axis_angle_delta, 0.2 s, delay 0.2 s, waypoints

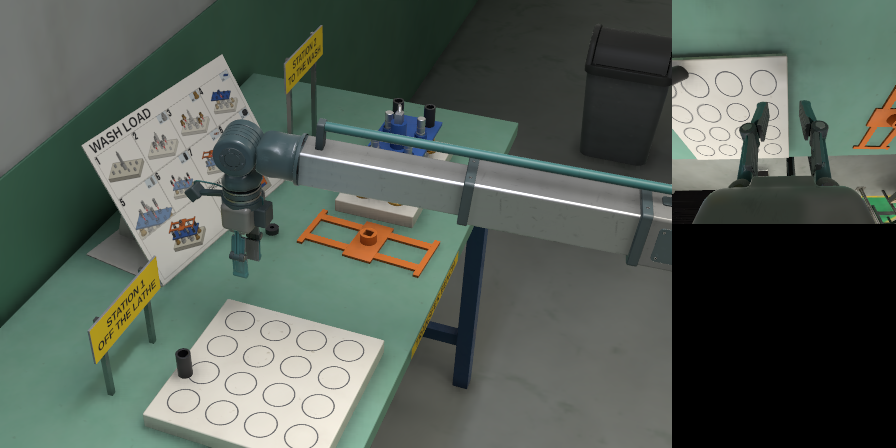R 979 59 106, 0 0 -100, -8 -100 0, 39. Base. Camera 464 1264 1138, 23 -77 -59, -96 -28 0

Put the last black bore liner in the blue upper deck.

position: 1.9 7.4 -0.6; rotation: -0.01 -0.18 0.98 0.4
base: 0.0 0.0 0.0
